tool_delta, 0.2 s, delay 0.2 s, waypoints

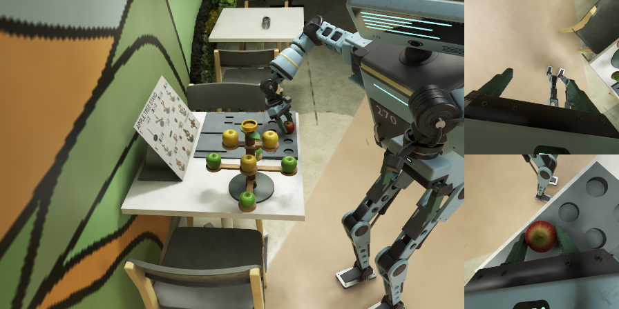R 202 977 1435, 41 86 -30, -60 1 -80, 55. L 331 572 569, 0 100 0, -39 0 92, 110. Base. Camera 1749, -3 61 79, 100 5 0

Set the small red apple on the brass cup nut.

R520509467500499500490 L500500500500500500500 B500501500
